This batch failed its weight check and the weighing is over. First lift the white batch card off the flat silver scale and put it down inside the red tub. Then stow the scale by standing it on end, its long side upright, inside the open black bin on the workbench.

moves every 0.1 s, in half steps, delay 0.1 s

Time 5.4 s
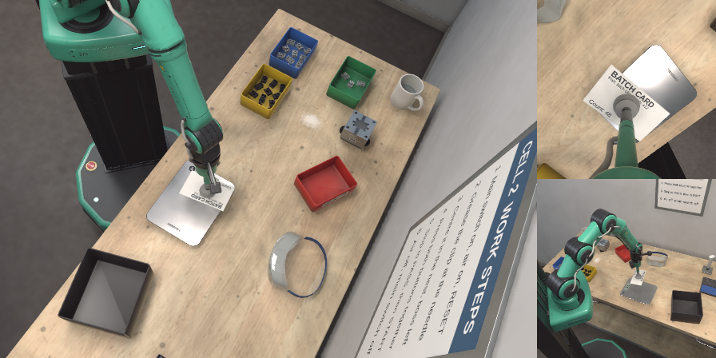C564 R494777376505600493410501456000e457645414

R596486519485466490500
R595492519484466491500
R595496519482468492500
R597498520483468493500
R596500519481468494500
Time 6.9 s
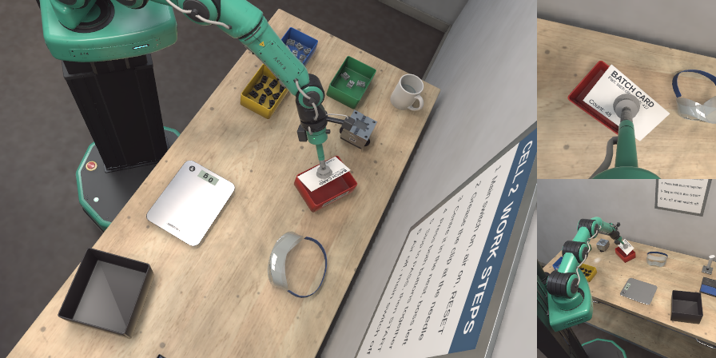C564 R572777392533587463469473409000e485677436

R516514500499498498500
hold
hold
hold
hold
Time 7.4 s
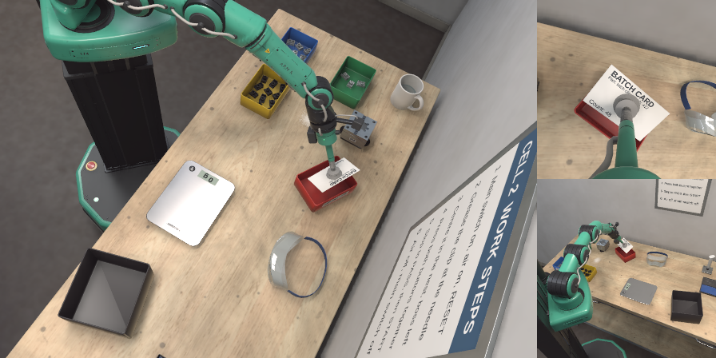C564 R576780392534586463470473409000e486681436

hold
hold
R498500496
hold
hold
hold
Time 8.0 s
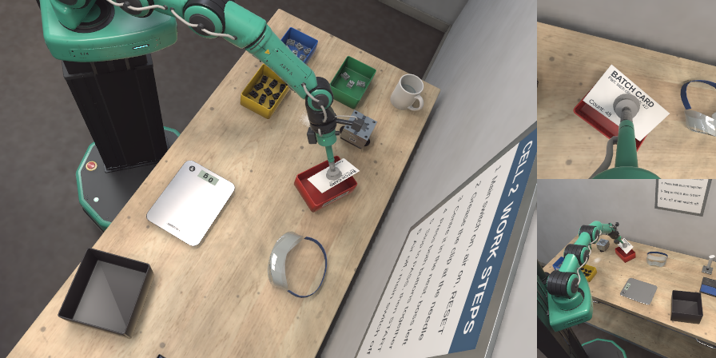C564 R576780392534587463470473409000e486682436

hold
R493508504
R489520508
R489538508
R491548505
R493556504
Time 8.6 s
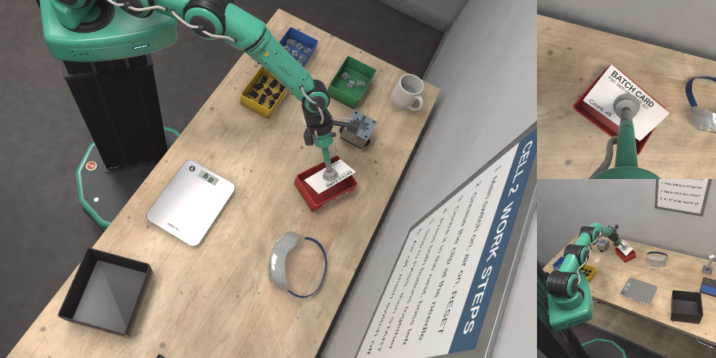C564 R574788393534587463470473409000e486686437

R495552503
R496542502
R496528502500500500530
R496514500
R497502499
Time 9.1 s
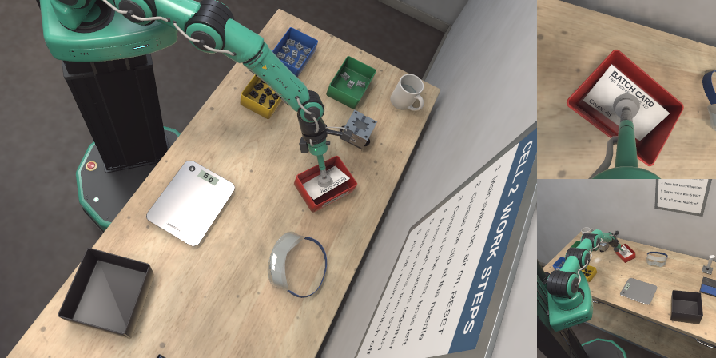C564 R574798394533587463470473409040e486695437

hold
hold
hold
hold
hold
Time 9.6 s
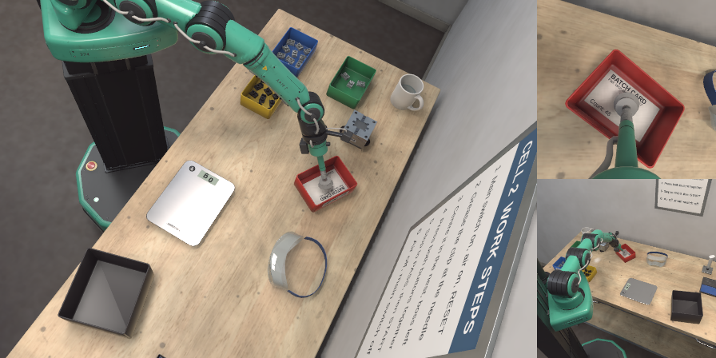C564 R574798394534587463470473409040e486695437

hold
R496496505
hold
hold
hold
R496478500
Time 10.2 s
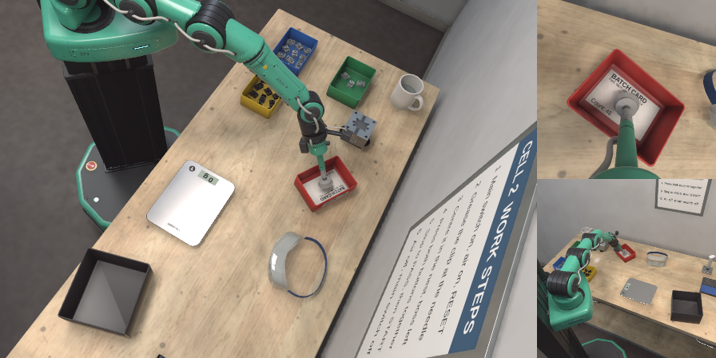C564 R574797394534587463470473409040e486694437

R493456499
R479432495
R459424492501498502500
R437424484501492506500
R413442478502488512500
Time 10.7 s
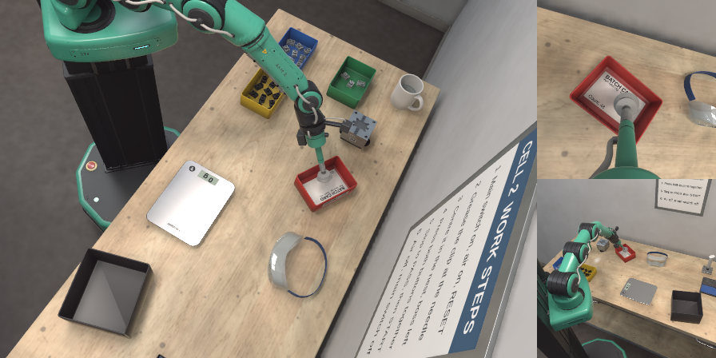C564 R566781392534587464473473408040e483671435

R403460475504484516500
R397472474506480520500
R394486473507476521500
R394492471507476521500
R394496471507476521500
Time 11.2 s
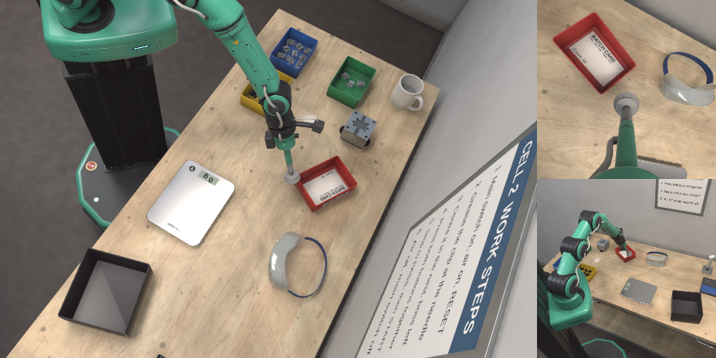C564 R539775385525593474495474403040e472653427

R394498473507474521500
R393500474508474519500
R394500473509474518500
R394498473509472518500
R394500473509472518500
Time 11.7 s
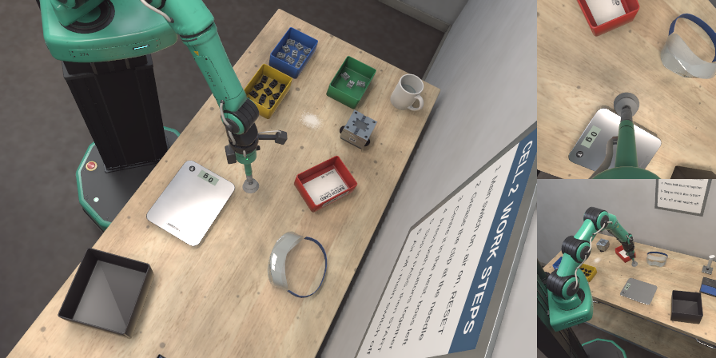C564 R511775377515598486522483404040e461646418

R394502473509472518500
R394506473510474515500
R394512473510474515500
R396520472509476513500
R407532475507482510500
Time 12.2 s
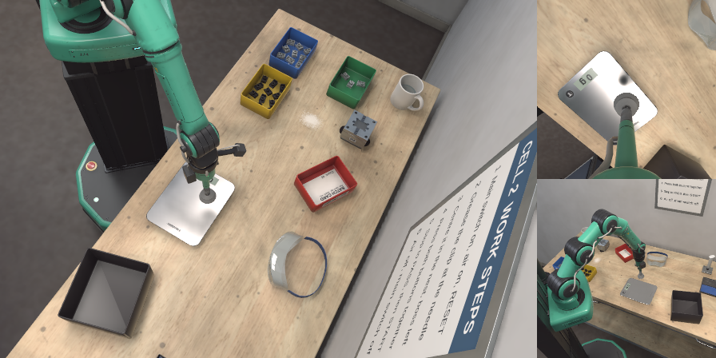C564 R484778369504600497546496411040e451646408

R422542481506488506500
R449546489503492505500
R477538494
R491522500
R496506500
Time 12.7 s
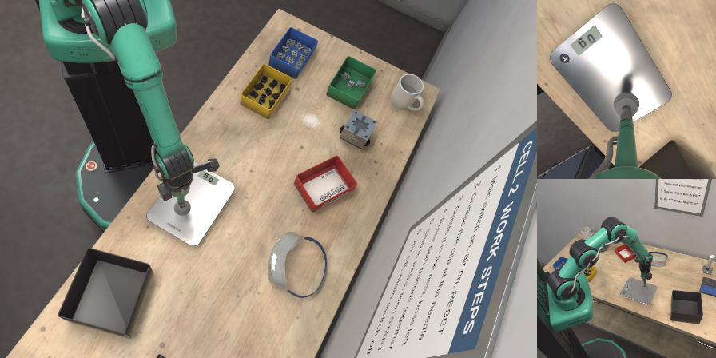C564 R472788366500600500551500414040e448652401

hold
hold
R498510501500500500460
R499524503
R500538504
R501544502
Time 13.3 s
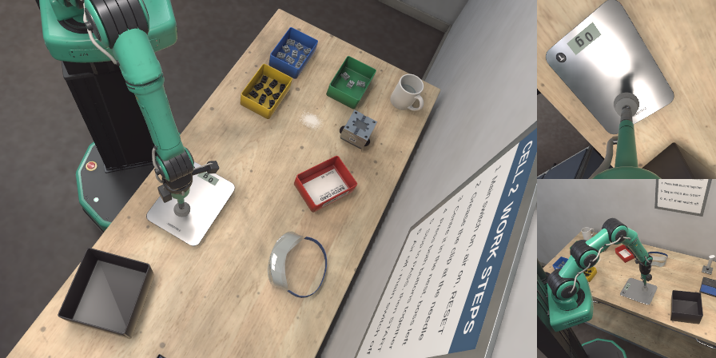C564 R472792366500600500551500414000e449656400

R499540503
R499526503
R498510501
hold
hold
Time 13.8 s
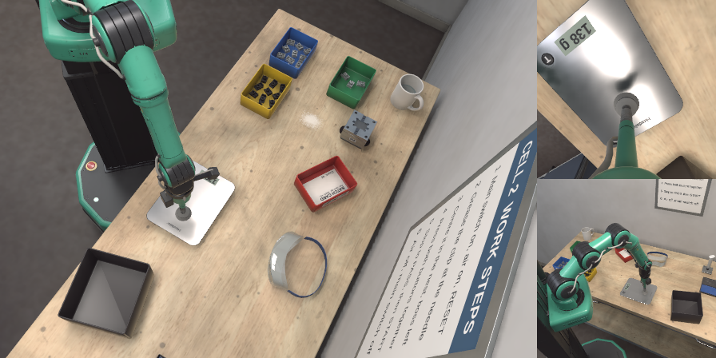C564 R472799366500600500551500414000e450662398

hold
R501482497499500498500
R500456496496500497500
R496426488490496494500
R490408485487492493500
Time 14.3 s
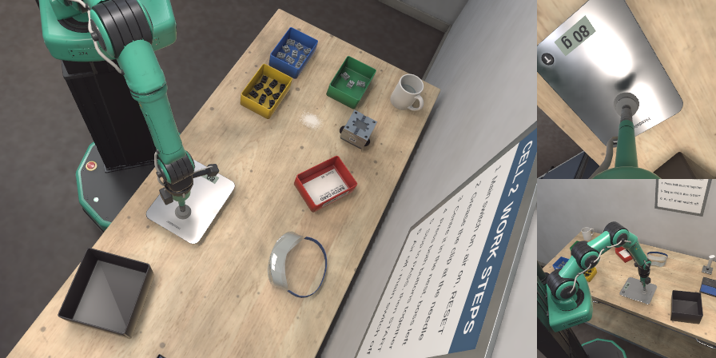C564 R472793366501600497552497414000e448654401

R488412482482484492500
R489426479479478491500
R487440480477476492500
R489444476476476493500
R489446479476476493500
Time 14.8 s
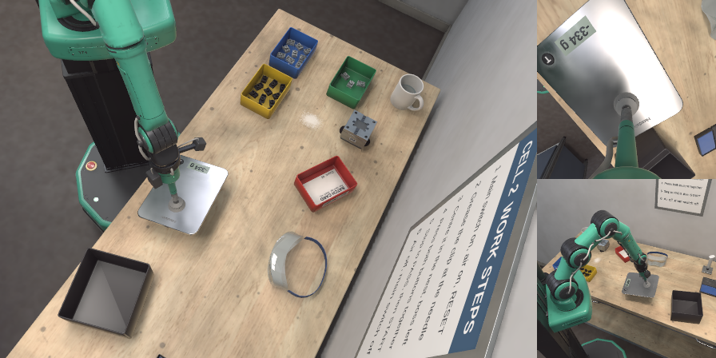C564 R469773362511597478565476428000e440637410

R489444479475476491500
R489444479473476492500
R489444479473478492500
R490444478474480494500
R488444477474480494500
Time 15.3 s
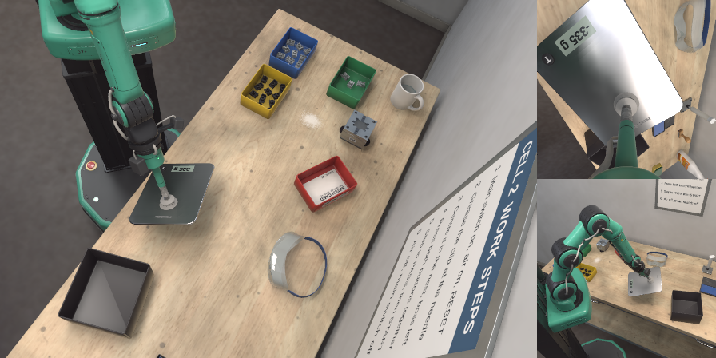C564 R465758357525587457575455452000e431628417

R488444473472482495500
R484446470471482493500
R481448465469484494500
R479448461468486495500
R477452458468488495500
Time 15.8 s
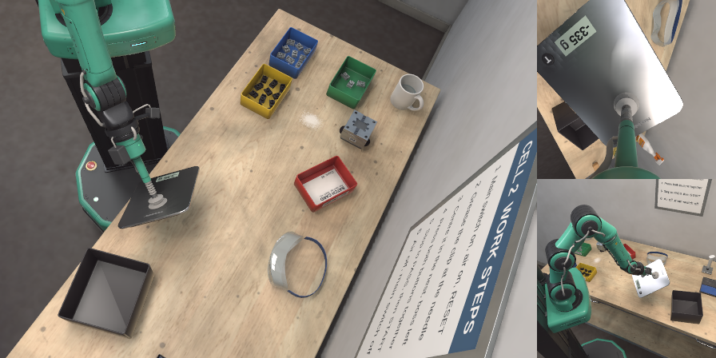C564 R461743350538570440578441481000e423624421

R474454452466488496500
R472462447467490497500
R470468444467490497500
R468474440465492498500
R464482438465492498500
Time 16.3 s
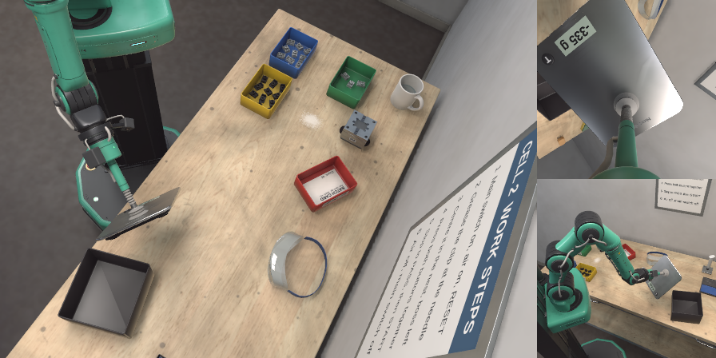C564 R452733336548546425577436509000e416629414

R466488437464492497500
R466494437464494497500
R464498438465496498500
R461500437466498500500
R458502430469500501500
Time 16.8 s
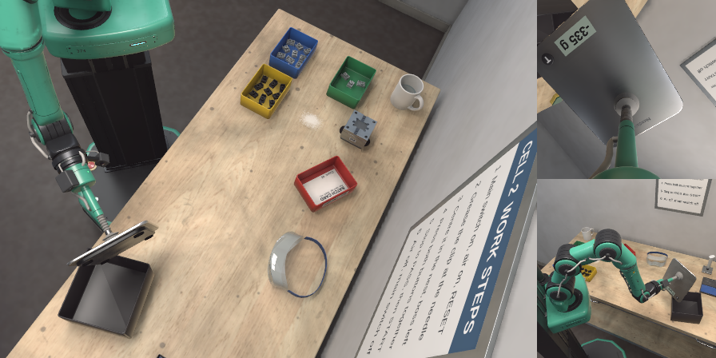C564 R442731320553519417574443535000e407646399

R456506426473502501500
R466510441484504500500
R478516464493504499500
R491510484498504501500
Re496502514
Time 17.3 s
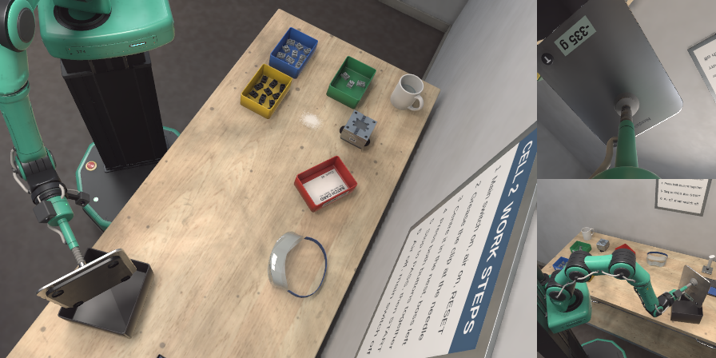C564 R432734306552504414575449543000e402658392

hold
hold
R505514497
R508530498
R509550500500498500500
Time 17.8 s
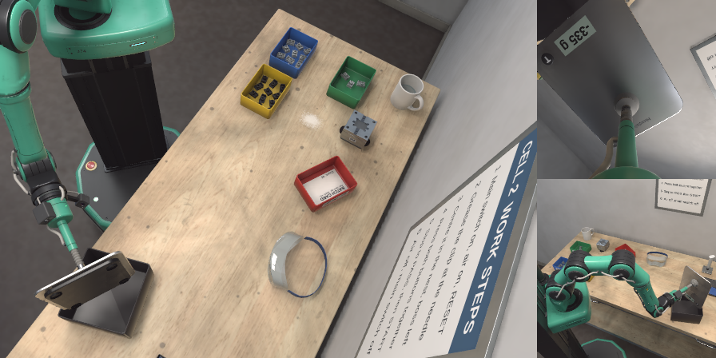C564 R433736306551504414575450542000e402661392

R507562501
R504572500
R504576498
R507572492
R510564485
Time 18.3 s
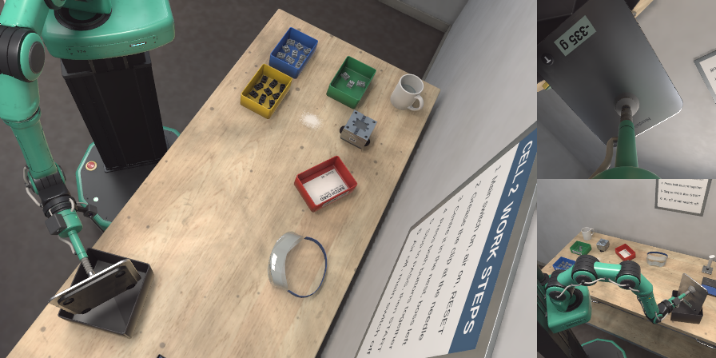C564 R434754306552504415575450543000e402678388

R513544482
R513524482
R509508488
hold
hold
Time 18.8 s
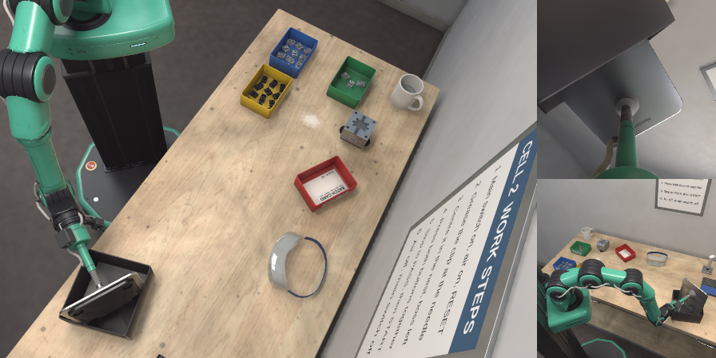C564 R436762302552504415575450543000e403685387

hold
hold
R503502496
R506504494
hold
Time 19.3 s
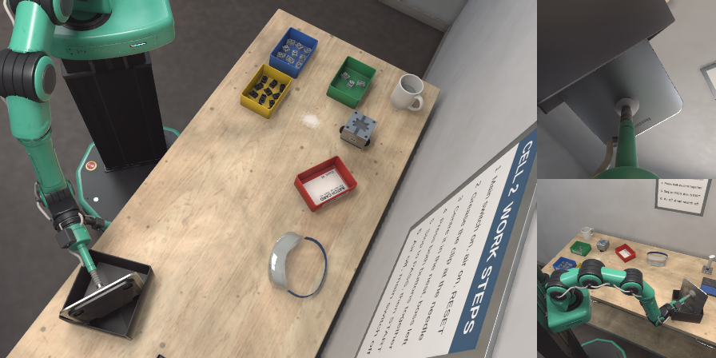C564 R436762302552504415575450543000e404686386

R507500496
hold
hold
hold
R501502497
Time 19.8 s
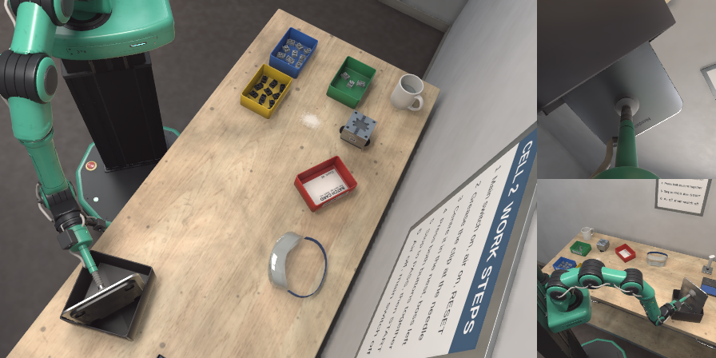C564 R437763302552504415575450543000e404686386

R501504497
R501506497
R504506498
R504506498
R504508498
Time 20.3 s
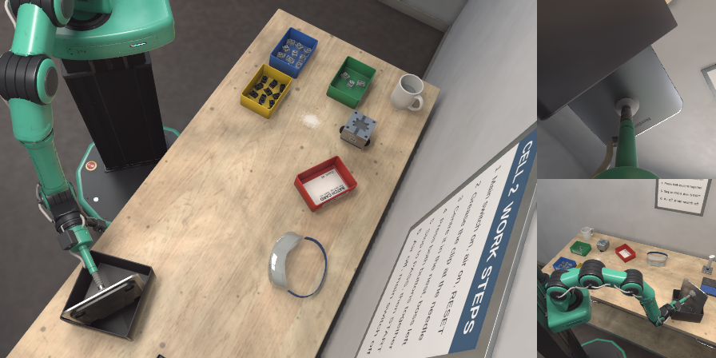C564 R437764302552504414575450543000e404687386

R504500498
hold
hold
hold
hold
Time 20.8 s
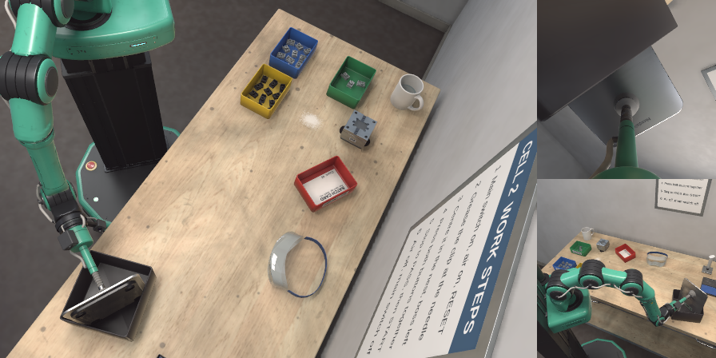C564 R437764302552504415575450543000e404687386

hold
R501502497500500500530
hold
hold
hold
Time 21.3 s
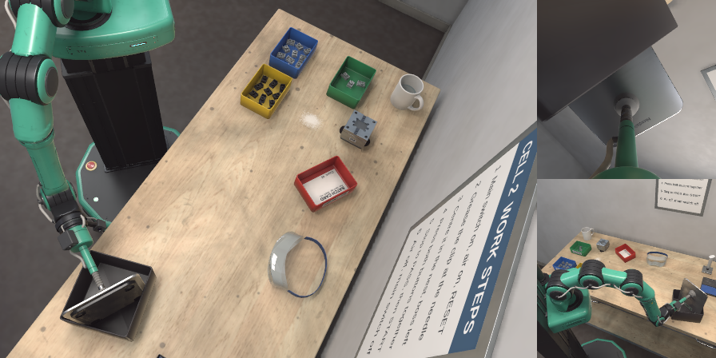C564 R437764301552504414575450543040e404687387

R499498507
hold
R498496505
hold
hold
